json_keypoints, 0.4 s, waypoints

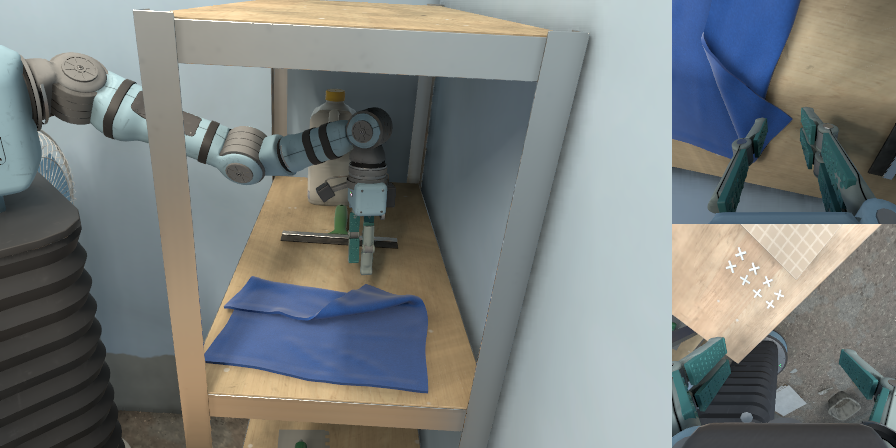R 553 -212 245, 0 0 -100, 0 -100 0, 120. L 431 521 214, 8 -4 -100, -82 57 -9, 39. Camera 944 -50 647, -65 63 -43, 68 73 4
{"right": {"points": [553.3, -212.0, 364.8, 553.1, -142.2, 244.7, 553.2, -282.1, 244.8]}, "left": {"points": [421.8, 526.2, 333.8, 406.7, 537.8, 211.6, 455.3, 504.3, 216.8]}}

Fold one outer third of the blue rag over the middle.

{"right": {"points": [552.7, -212.0, 365.2, 552.5, -142.1, 245.2, 552.6, -282.1, 245.3]}, "left": {"points": [429.1, 530.7, 292.0, 412.3, 544.4, 170.3, 461.0, 510.7, 174.2]}}
